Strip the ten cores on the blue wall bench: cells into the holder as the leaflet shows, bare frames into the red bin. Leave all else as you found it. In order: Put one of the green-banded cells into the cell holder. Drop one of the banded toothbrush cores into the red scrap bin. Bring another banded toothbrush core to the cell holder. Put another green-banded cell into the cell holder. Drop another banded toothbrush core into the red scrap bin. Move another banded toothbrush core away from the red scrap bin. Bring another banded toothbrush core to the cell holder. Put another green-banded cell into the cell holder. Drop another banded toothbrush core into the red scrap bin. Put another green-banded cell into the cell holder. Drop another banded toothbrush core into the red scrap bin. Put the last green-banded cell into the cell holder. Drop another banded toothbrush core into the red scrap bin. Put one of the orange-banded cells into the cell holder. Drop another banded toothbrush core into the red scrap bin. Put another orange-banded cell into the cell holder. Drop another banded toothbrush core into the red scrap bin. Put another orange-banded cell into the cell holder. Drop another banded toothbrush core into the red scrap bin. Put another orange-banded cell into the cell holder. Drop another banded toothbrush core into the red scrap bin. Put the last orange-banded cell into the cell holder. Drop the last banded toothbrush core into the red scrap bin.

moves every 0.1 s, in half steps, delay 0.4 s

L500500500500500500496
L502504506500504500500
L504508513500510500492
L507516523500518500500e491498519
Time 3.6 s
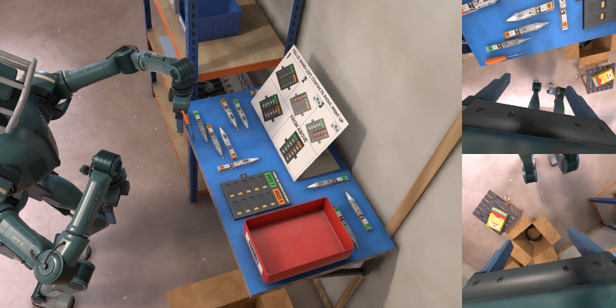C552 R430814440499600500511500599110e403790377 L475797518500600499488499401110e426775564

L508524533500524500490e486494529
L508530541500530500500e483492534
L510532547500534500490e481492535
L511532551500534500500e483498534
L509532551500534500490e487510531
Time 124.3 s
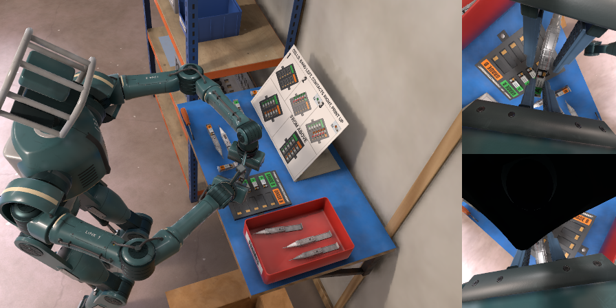C552 R526822471532566568591500458032e458776378 L529822479498600500410498543015e481770537

hold
hold
R502498499500500500468
hold
R500500500
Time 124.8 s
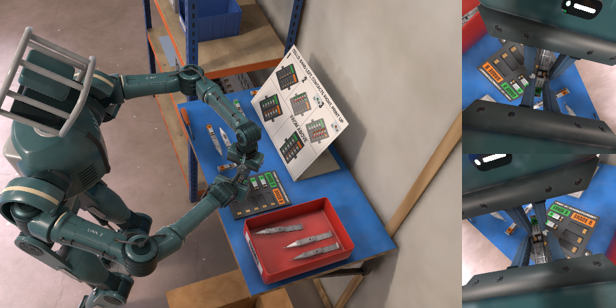C552 R527824472532566568590500457032e459777380 L528821478498600500410498543015e482770536

hold
hold
hold
hold
hold
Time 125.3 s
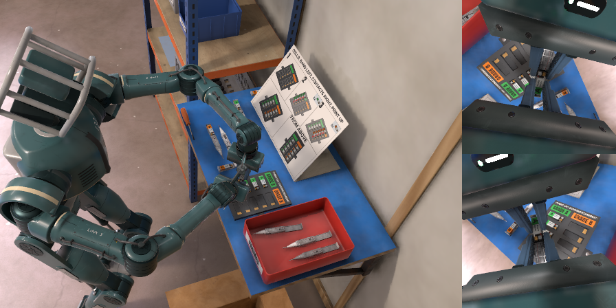C552 R527824472532566568591500458020e459776380 L528821478498600500410499543015e482770536

L500498500
L500496500
L499492498
L499488498
L499484498500500500500
L499482498
L499482498
L499480498
L500490500
L500490500
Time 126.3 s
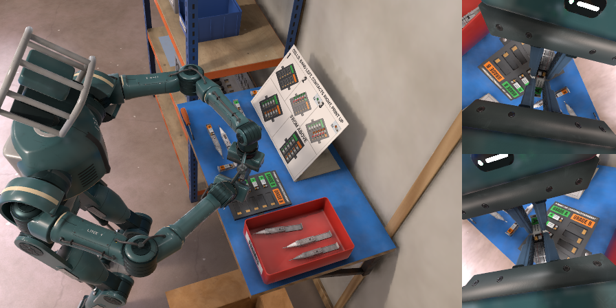C552 R527823472532565569591500458020e458776380 L529820478499600500410499543015e482769536

L499490498
L500492500
L500494500
hold
hold
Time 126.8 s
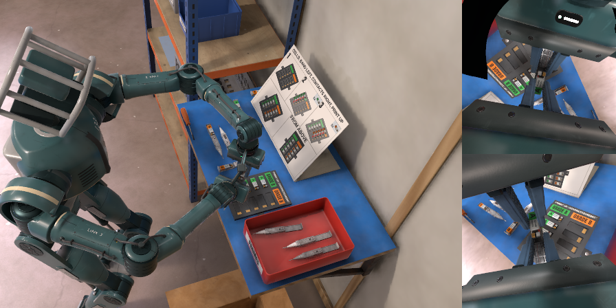C552 R527824472532566568590500457020e459777380 L528816477498600500410499543015e482768536

hold
R504494486500504500500 L500498500
R507490469500510500500 L500496500
R511490448500516500500 L499490498
R514492437500518500500 L501488498
R529494437500522500500 L500496500500490500500
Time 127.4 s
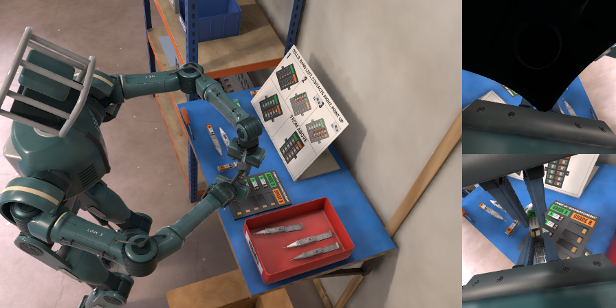C552 R527824472532566568590500457020e458776380 L528815477498600500410499543015e482767535

R542494447500524500500 L497508503500480500500
R552494459500526500500 L498516507500474500500
R558494465500528500500 L498520507500470500500
R557494468500528500500 L495520506500468500500
R557496466500528500500 L495520506500468500500
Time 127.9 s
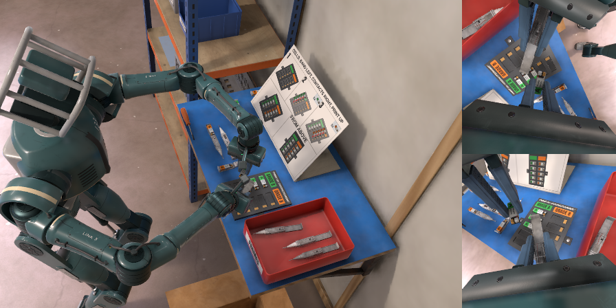C552 R532822458543565562582500443020e455772372 L528813477498600500408499539015e482767536

R556496464500528500500 L495522506500468500500
R557498462499526498500 L495522504500470500500e498500507
R558498463499526498500e512490532 L495520504500470500500e500502506
R557498466500528500500e514490538 L497518503500468500500e499508504
R555494468500528500500 L497520503500468500500
